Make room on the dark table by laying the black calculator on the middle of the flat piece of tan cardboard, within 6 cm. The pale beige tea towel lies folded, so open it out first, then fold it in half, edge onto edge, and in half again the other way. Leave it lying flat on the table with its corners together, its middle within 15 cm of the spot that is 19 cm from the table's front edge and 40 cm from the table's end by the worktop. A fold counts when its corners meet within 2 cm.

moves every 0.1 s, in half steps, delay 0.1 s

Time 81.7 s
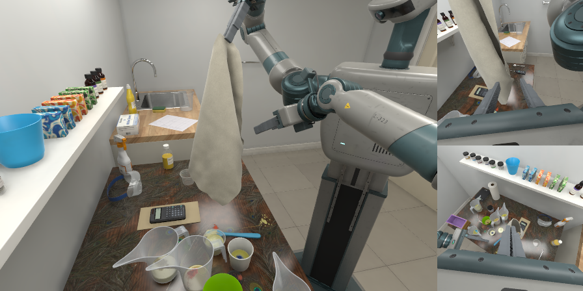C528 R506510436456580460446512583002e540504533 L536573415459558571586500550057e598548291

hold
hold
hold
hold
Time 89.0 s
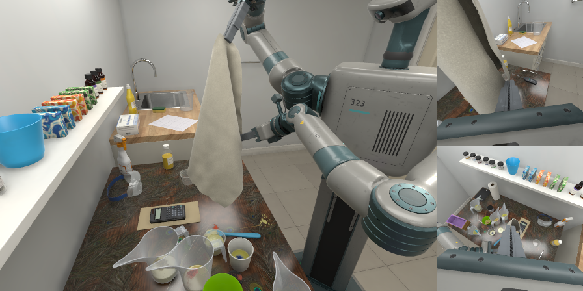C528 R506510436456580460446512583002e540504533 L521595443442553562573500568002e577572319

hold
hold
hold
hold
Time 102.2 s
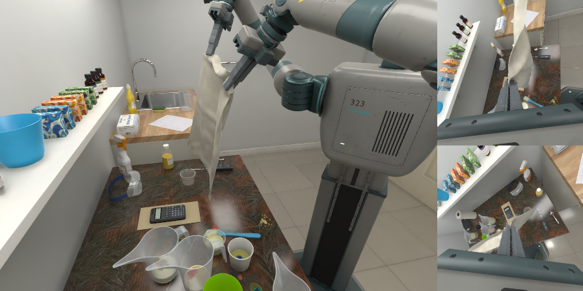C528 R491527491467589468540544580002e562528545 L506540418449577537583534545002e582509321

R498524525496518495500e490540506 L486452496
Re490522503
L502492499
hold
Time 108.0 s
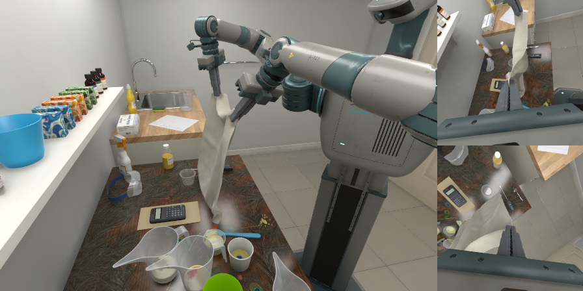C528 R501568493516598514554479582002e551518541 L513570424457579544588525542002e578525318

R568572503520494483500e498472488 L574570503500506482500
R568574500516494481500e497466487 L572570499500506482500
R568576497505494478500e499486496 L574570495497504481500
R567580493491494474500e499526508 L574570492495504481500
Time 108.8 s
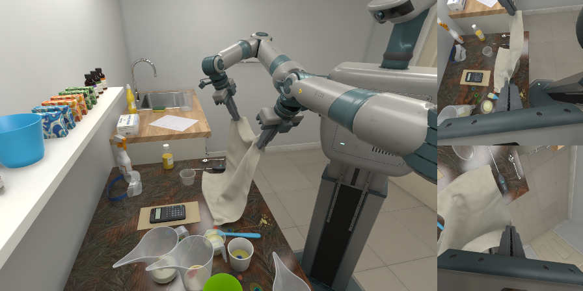C528 R523597492541589517539465585002e551520542 L537595423477587543593506537002e579536313

R542600478474490488500e495528504 L551546489495504488500
R525610471471488503500e508540509
R511620467467486517500e528566518
R506622466467486520500 L504500502499500498500
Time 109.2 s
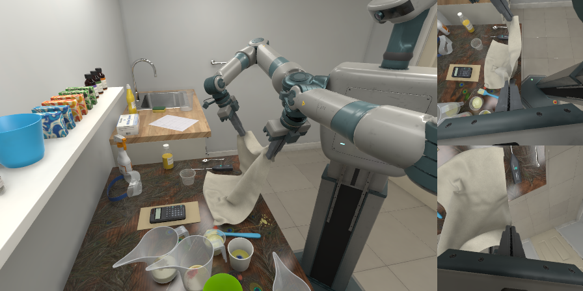C528 R529615488547588507531476592002e550527543 L545603421484589542594501535002e580539312

R504624465467484523500e520550512
R504622465468484521500e497516503
R505620462468486521500e475490495
R504614465470486520520e459486492
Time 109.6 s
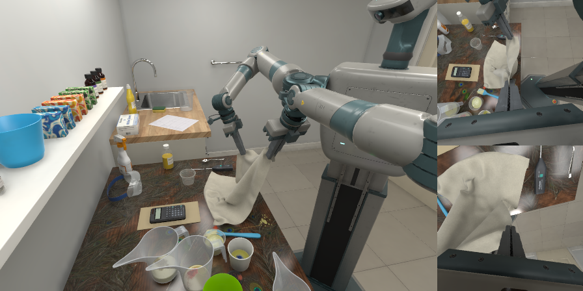C528 R530637482537593493524498597002e553536546 L545603421484590541594500535002e580539312

R503578476477490517500e471490493
Re486494496
R503508497495500504500
R503498500498502501523
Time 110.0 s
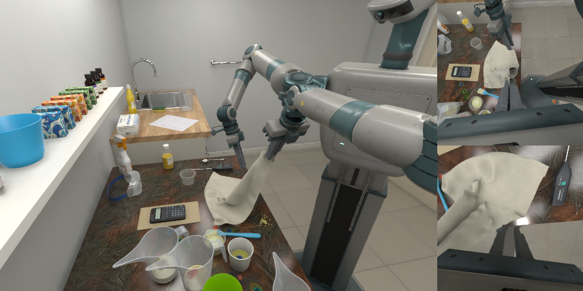C528 R530650478531594483518512598022e547534544 L545603421485590541594500535002e580539312

hold
L503498500
R503498500
R500492500500498500500
R486462496498486501500e467456483
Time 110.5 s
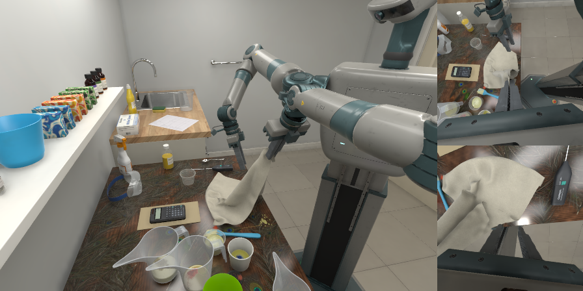C528 R530650478530594482519512597045e548534544 L545603421485590541594500535002e580539312

R467430489496474501500e457436476
R455416478493466501500e452440475
R450424469493462501506e455470481
R451446460494460505500e446494483
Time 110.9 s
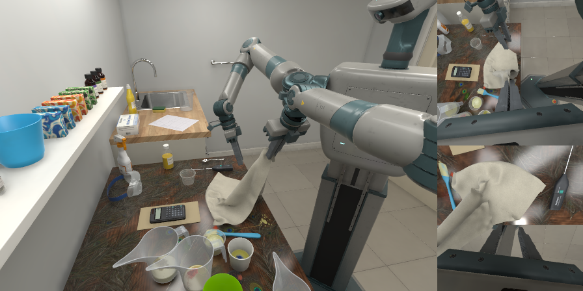C528 R525641476532594484507514599045e543526541 L545603421485590541594500535002e580539312

R451466455495460510507e439510483
R452484446493460511500e427522478
R451494442495460512506e418526475
R454500439495458512500e413532468
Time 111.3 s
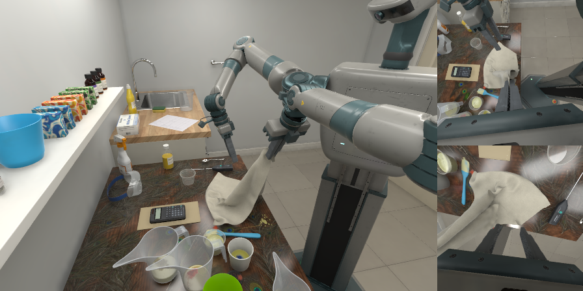C528 R518634470531594488486517598057e533526538 L545603421485590541594500535002e579539312

R456504438495458512503e415532467
R463512434496458511500e410536461
R469520432496460511500e406540451
R477532426498458510500e398546444
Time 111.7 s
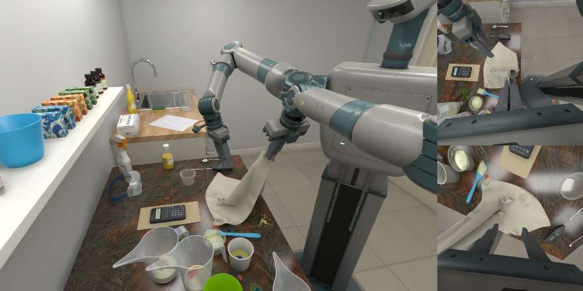C528 R508635458527596494458518589066e518531533 L545603421485590541594500535002e579539312

R484540422498458510500
R490548417498458510500
R494552416499458511500
R497554413499458511500
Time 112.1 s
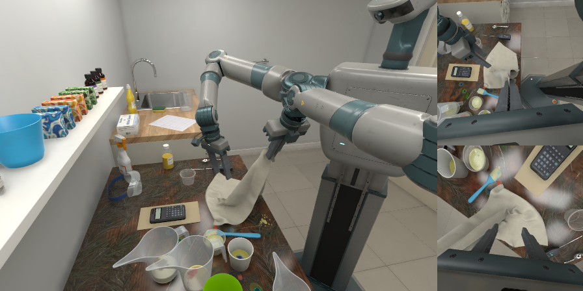C528 R504642445523597499436516575066e499539521 L545603421485590541594500535002e579539312

R499552418498462510500
R501536442498474507500
hold
R502502493
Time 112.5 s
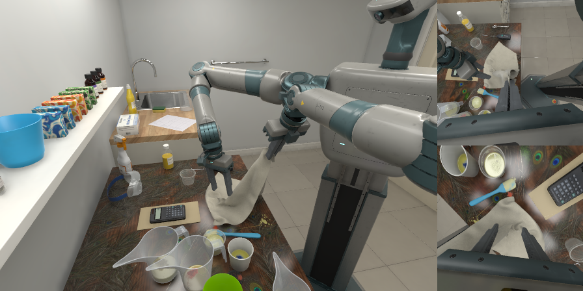C528 R504651431517598503420512559066e484549505 L545603421485590541594500535002e579539312

hold
hold
hold
hold
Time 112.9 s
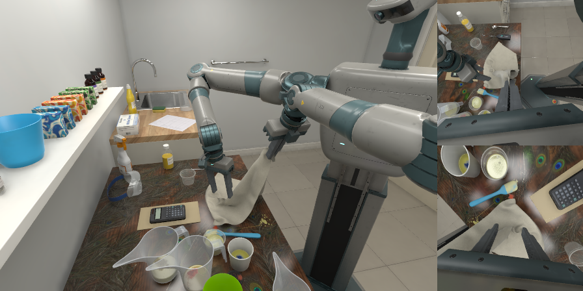C528 R504652430517599503419512557066e483549504 L545603421485590541594500535002e579539312

hold
R502496499 L503498500
L503498500
hold
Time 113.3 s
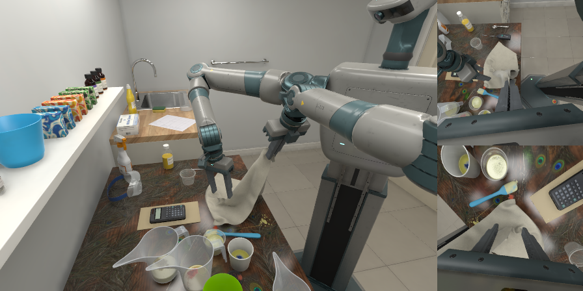C528 R503651429517599503419512557066e483549504 L545603421485590541594500535002e579539312

R501498502500498500500
hold
hold
R492528478499504508500
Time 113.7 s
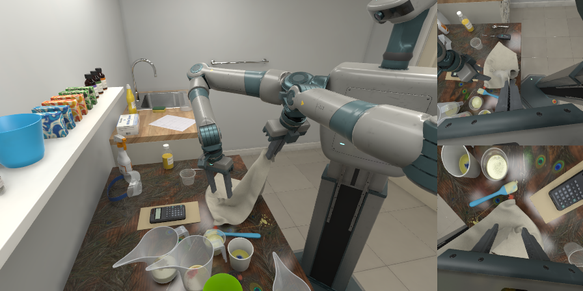C528 R503651430517599503419512557066e483549504 L545603421485590541594500535002e579539312

R481558456497510518500
R477580441497512524500
R476580444498512525500
R481570456498508520500
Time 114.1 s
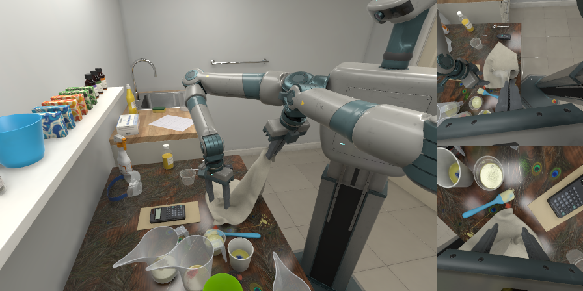C528 R500661423507600501421505561066e478554497 L545603421485590541594500535002e579539312

R488560471498506513500
R496550485
R499546493 L504498502
R502542499
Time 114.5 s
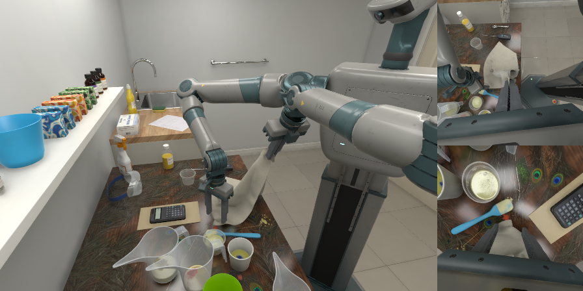C528 R497672417500600500423500564066e473562487 L545603421485590541594500535002e579539312

R503540500
R503526500
hold
R501510502500500500490
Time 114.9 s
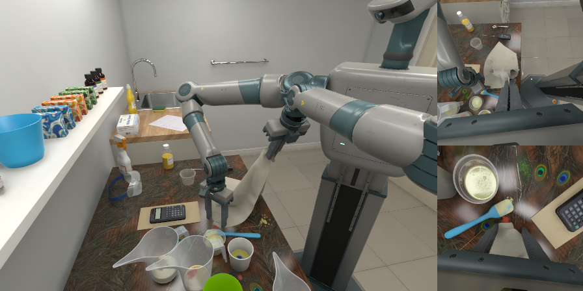C528 R497677417500600500423500564066e472565485 L545603421484590541594500535002e579539312

hold
R501510502501500502500
R501510502501500502497
hold
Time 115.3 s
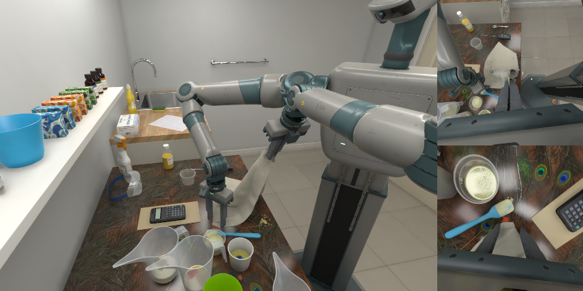C528 R497677417500600500423500563054e472565485 L545603421484590541594500535002e579539312

hold
R501510502501500502490
hold
R501510504501500502490
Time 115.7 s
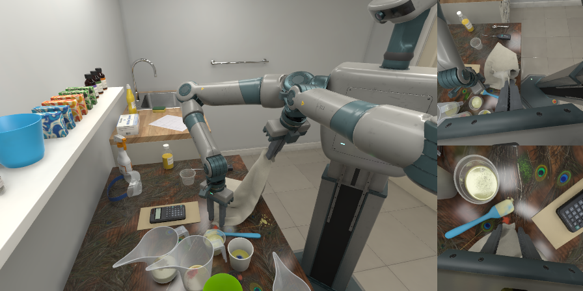C528 R498677417500600500423500563044e472565484 L545603421484590541594500535002e579539312

hold
R501510504501500502497
hold
R501510504501500502490
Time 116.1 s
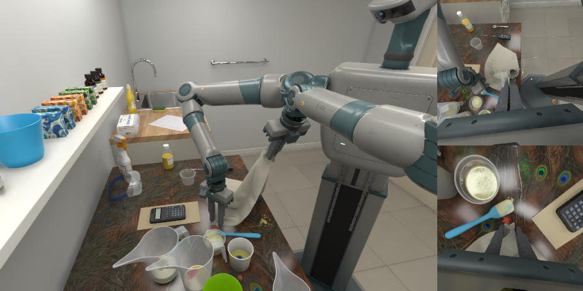C528 R498677417500600500423500563032e472565484 L545603421484590541594500535002e579539312

hold
R501510504500500500490
R501510504500500500490
R500510503501500502497
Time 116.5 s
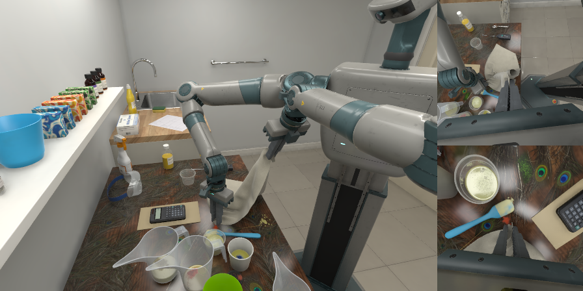C528 R498677417500600500423500563013e472565484 L545603421484590541594500535002e579539312

hold
R501510504501500502494
R501510504501500502494
hold
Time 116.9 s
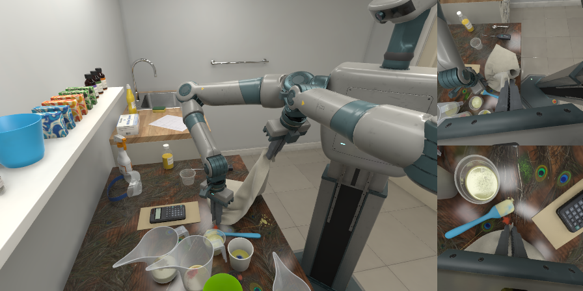C528 R498677417500600500423500563008e472565484 L545603421484590541594500535002e579539312

hold
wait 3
R499486511502504496500 L500492500502496499500
R499462517504508492500 L497486497502490496500
R497438518504512489500 L496480495502486496500
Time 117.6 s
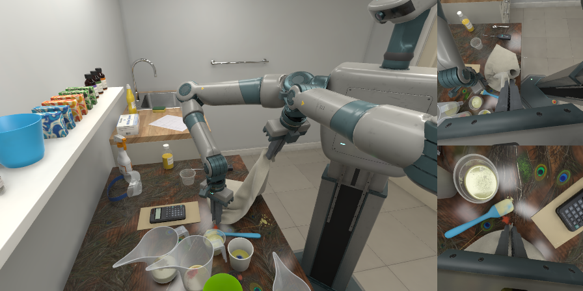C528 R497677418501600500423501564007e472565485 L545602421484590541593500536002e579539312

R500426518505512488500 L499478496502486496500
R501422526505512488500 L499476496502486496500
R497420531504512486500 L496474495502486496500
R495414541502518487500 L492470494505480496500
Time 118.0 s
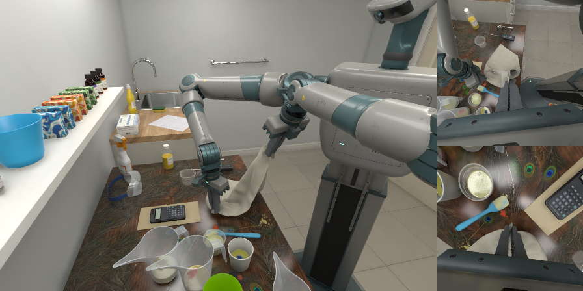C528 R497664422508600503428504570007e475558492 L544599420484590541590496544002e580537312

R490410547502526487500 L489466493506474495500
R491404557504530489500e557452583 L486462493509470495500
R489400564504532489500e568458587 L485458492509468495500e510472494
R490398569504532489500 L482456491507466496500
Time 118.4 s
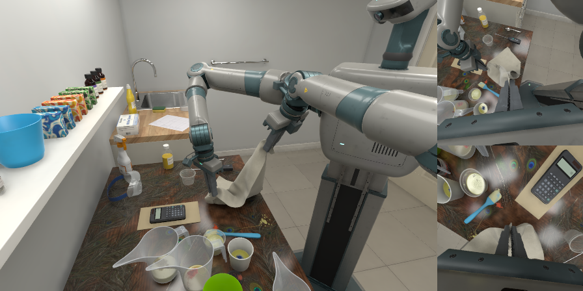C528 R495651429515599503438507578007e483549504 L541594419481589541583493555002e581534311

R490398572502534490500 L481456493507466496500
R492398575503536495500 L478460492509468495500
R491398576503536497500 L475460492510468497500
R492398577506538500500e591468567 L471460493512468498500
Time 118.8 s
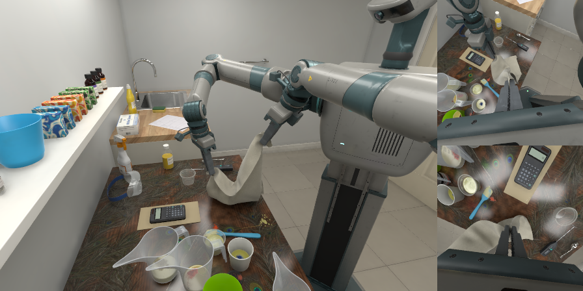C528 R492631443521598500458509590007e497542519 L537586417474587541569486571002e583528310

R493400579505538503500e593474560 L468462493512468498500
R495400580508540506500e593476558 L465462493513468497500
R495402580506540508500e592476550 L462462493513468497500
R495404580506540508500 L459466492513468497500
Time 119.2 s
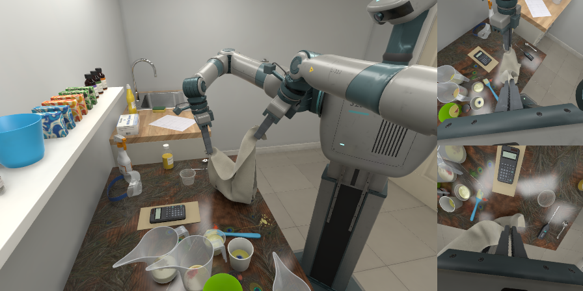C528 R491614456518598498479506598007e514536531 L531579416468585542553480582002e584526309

R496410582506540508500 L455470493514468498500
R497416583508540504500 L449472496517466499500
R499422582513542500500e562464518 L444474495521464498500
R500428584515542496500e550464510 L438476495526464497500
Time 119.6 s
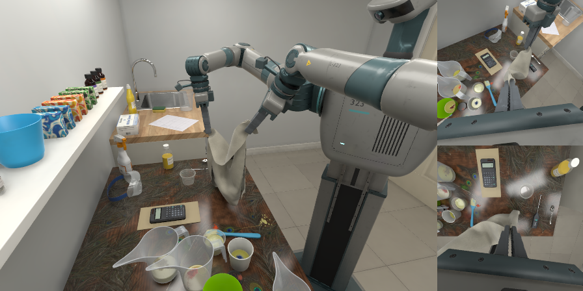C528 R490598470514599498503502600007e530531539 L522574415461582542536471589002e585524309

R500432584515542496500 L432480494527462495500
R498434585515542496500 L428482495527462495500
R498436585516542497500 L429482497526462497500
R500436587516542497500 L429480497527464498500
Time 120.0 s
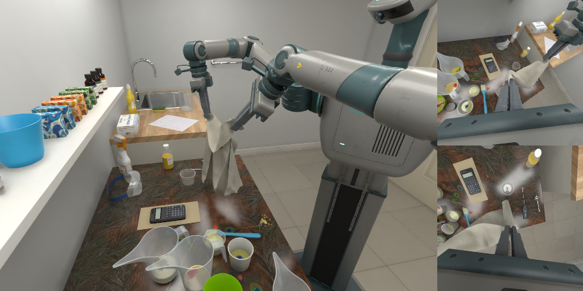C528 R489587485516599502528493596007e540524540 L510571414454576545514456589002e583528310

R501438585516542497500e534460497 L428482495527464498500
R500440584513542497500 L427482494527464498500
R500444581513542497500 L427484494526462497500
R500450578513542494500 L426486497527464498500
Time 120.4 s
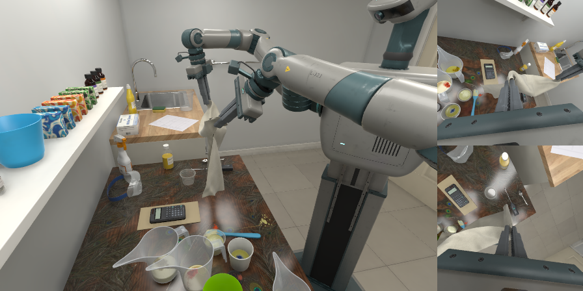C528 R488577497519598506548486587007e547517540 L498568413447571546497444583002e581532311

R499458574514542491500 L425490498529468497500e479522525
R498466569511542488500 L424492496530470498500e479528525
R497474565511542485500 L424494496530472498500e478534526
R498478562510542484500e479458478 L425496498528472500500
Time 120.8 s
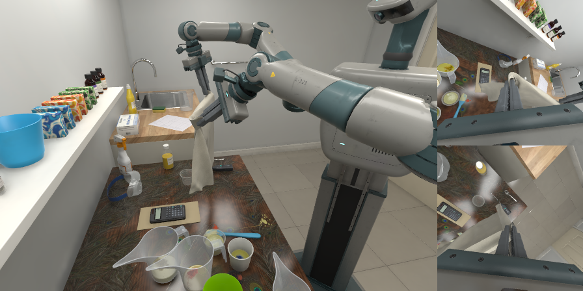C528 R487569512527596506569476568007e550510538 L483567412438564546478430568002e578536315

R499482558508540485500e478448471 L426496497526474499500
R502486543507528489500e485458476 L449498496518482500500
R503492526
hold
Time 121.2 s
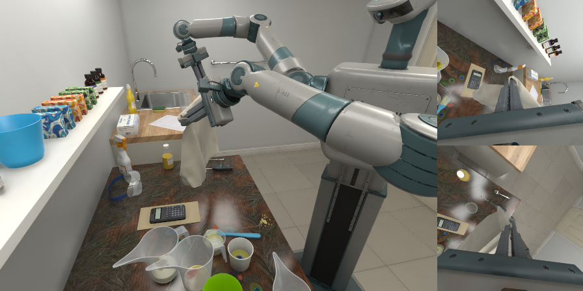C528 R486567520536593502580468551007e547503534 L472567414434558548470421554003e574542320

R508498509 L500496482498494501500
hold
L499498483
hold
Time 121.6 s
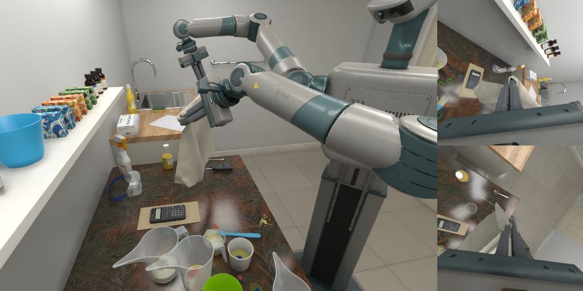C528 R486566520536593502580468550007e547502534 L472567414433557548470420553003e574543320

hold
hold
hold
hold
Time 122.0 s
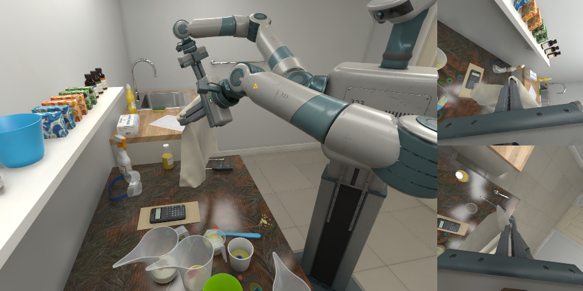C528 R486566520536593502580468550007e547502534 L471567414433557548470420553003e574543320

hold
hold
hold
hold
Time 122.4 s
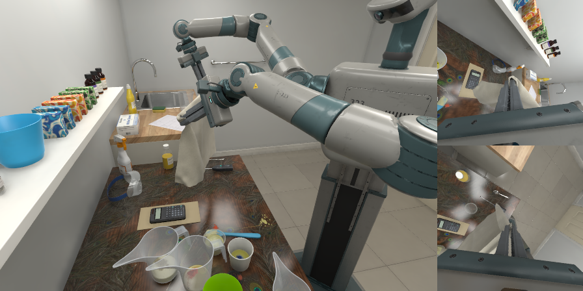C528 R486566520536593502580468550007e547502534 L471567414433557548470420553003e574543320

hold
hold
hold
hold
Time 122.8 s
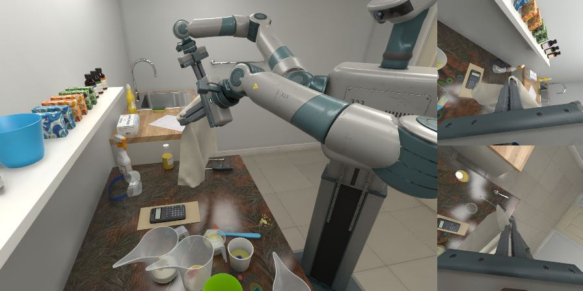C528 R486566520536593502580468550007e547502534 L471567414433557548470420553003e574543320

hold
hold
hold
hold
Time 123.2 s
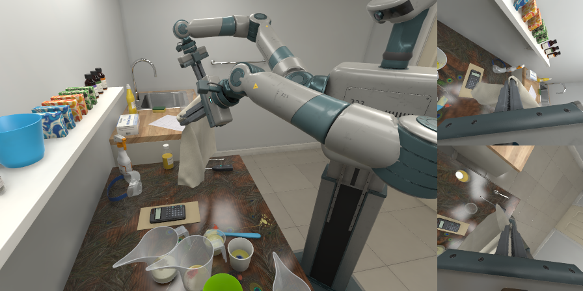C528 R486566520536593502580468550007e547502534 L471567414433557548470420553003e574543320

hold
hold
hold
hold
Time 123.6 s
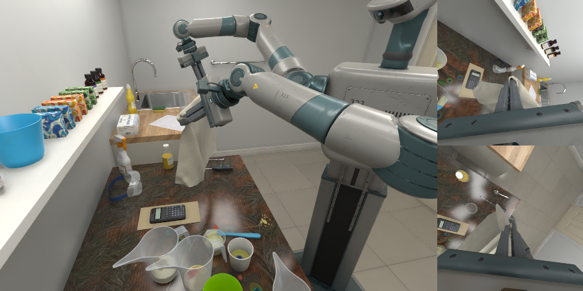C528 R486566520536593502580468550007e547502534 L471567414433557548470420553003e574543320

hold
hold
hold
hold
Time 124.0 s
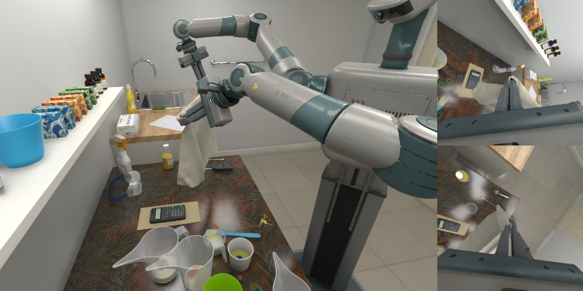C528 R486566520536593502580468550007e547502534 L471567414433557548470420553003e574543320

hold
hold
hold
hold
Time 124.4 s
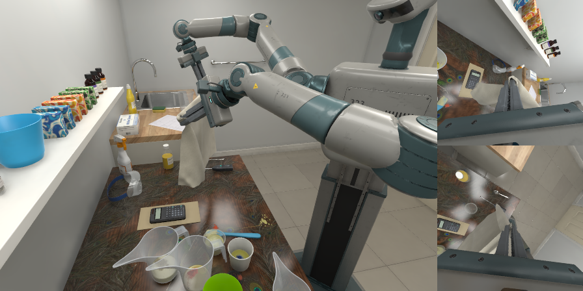C528 R486566520536593502580468550007e547502534 L471567414433557548470420553003e574543320

hold
hold
hold
hold
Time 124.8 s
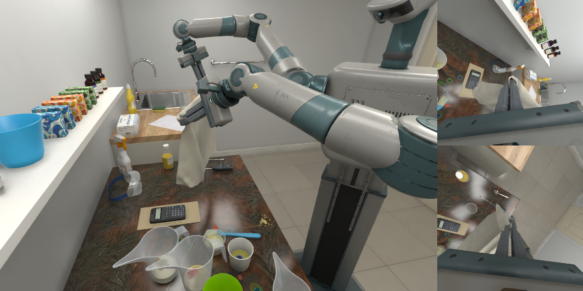C528 R486566520536593502580468550007e547502534 L471567414433557548470420553003e574543320

hold
hold
hold
hold
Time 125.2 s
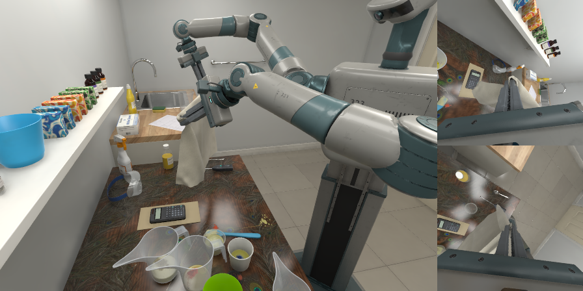C528 R486566520536593502580468550007e547502534 L471567414433557548470420553003e574543320

hold
hold
hold
hold
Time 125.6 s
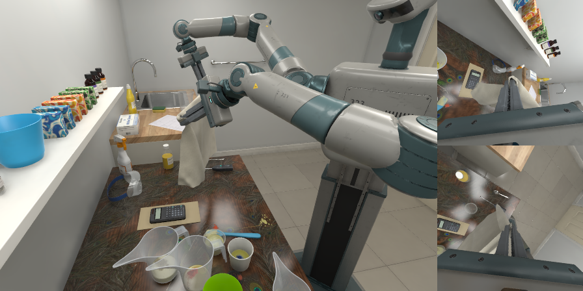C528 R486566520536593502580468550007e547502534 L471567414433557548470420553003e574543320

hold
R506498500506498500500 L500498482470518520500
R504500489505498503500 L500498482443542541500
R503500482 L500496482421560556500
R502498480505498503500 L501496486416566558500
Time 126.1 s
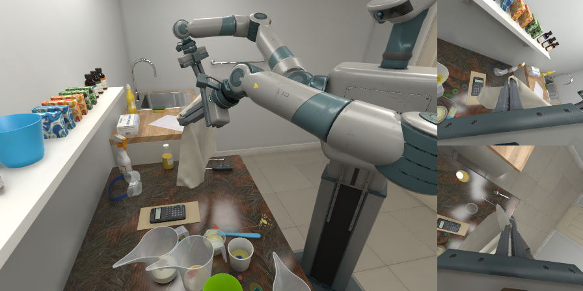C528 R486567518535594503580468550007e547501533 L471567413433557548490429570002e574541320

R501498486 L504496492414568559500e505448503
L503498495414568559500e504448507
L504498499414570559500
L504496499416570558500
